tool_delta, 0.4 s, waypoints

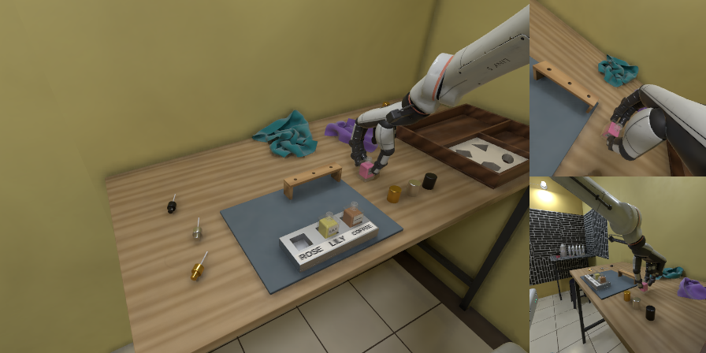R 266 461 701, 0 100 0, -46 0 89, 29, tips 21 41 176, 34 92 178, 9 92 178, -14 61 79, -31 59 72. Camera 513, -2 58 82, 100 3 0

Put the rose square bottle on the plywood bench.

R500500503500500500485t501510497i499494498m500495498r500500500l501500500
